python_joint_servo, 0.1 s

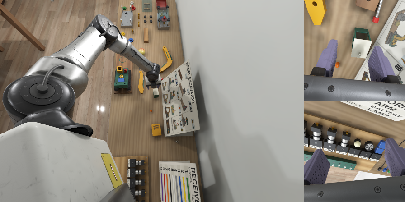R joints -58 2 0 142 0 -86 1, 60 -240 210, -1 -1 -100, 2 -100 1, 94. L joints 57 56 -112 82 71 -40 -72, 407 422 105, 0 0 -100, 93 -37 0, 54. Torso joints 613. Base. Head 61 69. Camera 188 48 936, 18 31 -93, 87 -49 0
right.servo_j([-1.004, 0.034, -0.006, 2.485, 0.003, -1.496, 0.016])
right.gripper.move(0.094)
left.servo_j([0.994, 0.972, -1.950, 1.437, 1.242, -0.704, -1.262])
left.gripper.move(0.054)
torso.move(0.613)
base.move(0.000, 0.000, 0.000)
head.move(1.058, 1.201)

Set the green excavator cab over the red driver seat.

right.servo_j([-1.005, 0.034, -0.006, 2.485, 0.004, -1.496, 0.015])
left.servo_j([0.985, 0.917, -1.949, 1.375, 1.268, -0.698, -1.256])
head.move(1.055, 1.201)
